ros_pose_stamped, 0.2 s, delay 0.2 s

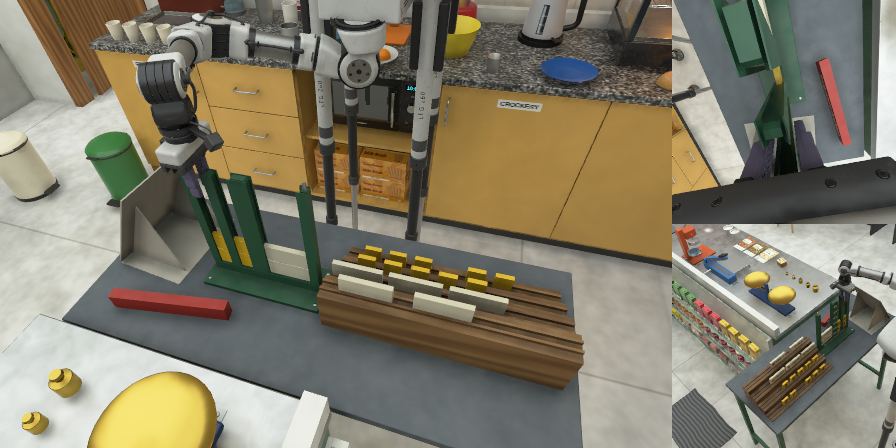R 710 -194 277, 0 0 -100, 100 0 0, 26. Base. Camera 1222 301 803, -65 -27 -71, -32 95 -6
pose: {position: {x: 0.7100, y: -0.1944, z: 0.2770}, orientation: {x: -0.707, y: -0.707, z: 0.001, w: 0.000}}
gripper: {position: 0.0258}
base: {forward: 0.0000, left: 0.0000, turn_left: 0.000}

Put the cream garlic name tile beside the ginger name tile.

pose: {position: {x: 0.7091, y: -0.1947, z: 0.3049}, orientation: {x: -0.707, y: -0.707, z: 0.000, w: 0.000}}
base: {forward: -0.0001, left: 0.0000, turn_left: 0.000}
